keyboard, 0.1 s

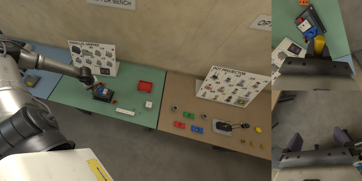R 469 532 -237, 0 100 0, 71 0 -71, 94. L -303 728 374, 0 100 0, -85 0 -52, 17. Base. Head 45 64. Camera 941, 0 90 44, 100 0 0

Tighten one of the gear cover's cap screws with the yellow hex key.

L> q13 x9
